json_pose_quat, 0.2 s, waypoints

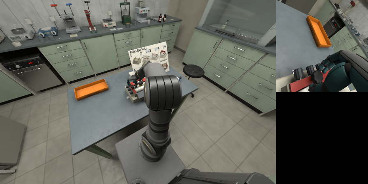R 449 -81 140, 0 0 -100, 84 54 0, 38, tips 13 14 104, 18 65 106, 3 64 105. Base. Head -29 50. Camera 7 121 641, 56 -32 -76, -49 -87 0
{"arm": {"position": [0.449, -0.081, 0.140], "rotation": [0.002, -0.478, -0.878, 0.001], "gripper": 0.038, "thumb": [0.013, 0.014, 0.104], "index": [0.018, 0.065, 0.106], "middle": [0.003, 0.064, 0.105]}, "base": [0.000, 0.000, 0.000], "head": [-0.511, 0.869]}

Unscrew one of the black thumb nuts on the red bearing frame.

{"arm": {"rotation": [0.001, -0.657, -0.754, 0.001], "thumb": [0.013, 0.013, 0.105], "index": [0.018, 0.064, 0.106]}, "head": [-0.510, 0.868]}
